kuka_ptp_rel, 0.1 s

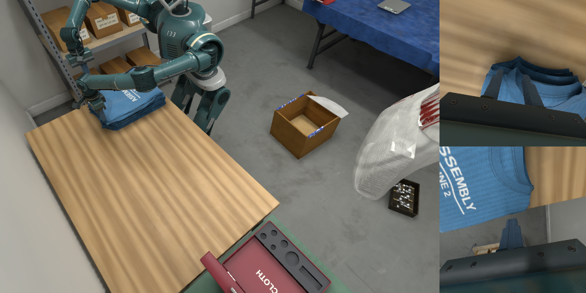R joints 118 37 -120 94 -67 75 -45, 490 -183 988, 0 4 -100, 100 7 1, 0. L joints 97 7 -111 67 -75 74 -119, 535 17 889, 0 -1 -100, 8 -100 1, 38. Torso joints 368. Base. Camera 638 1107 1871, -36 -48 -80, -80 60 0

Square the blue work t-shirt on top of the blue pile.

L: PTP_REL {A1 -0.12, A2 -0.11, A3 -0.02, A4 -0.17, A5 -0.04, A6 -0.05, A7 -0.04}
